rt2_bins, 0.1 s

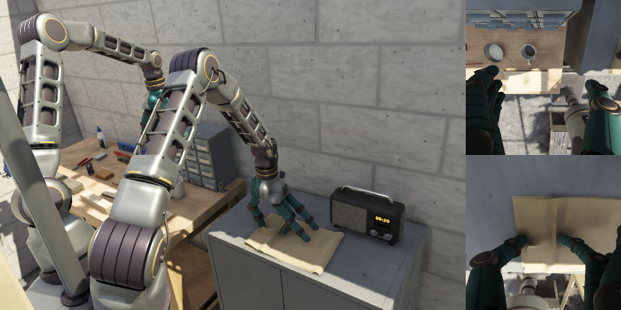R 694 -89 31, 0 -1 -100, 6 -100 1, 77, tips 0 -54 232, 37 164 206, 0 51 235, -37 163 208. L 666 411 337, 0 0 -100, 0 -100 0, 202, tips 0 120 232, 37 -117 234, 0 -117 234, -37 -117 234. Camera -234 -768 935, 67 60 -44, 61 -78 -13

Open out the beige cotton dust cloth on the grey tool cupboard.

0 127 128 127 128 128 128 156 128 128 128 128 128 128 128 128 128 128 128 128 128 128 128 128 128 128 0 128 128 128 128 128 128 128 128 128 128 128 128
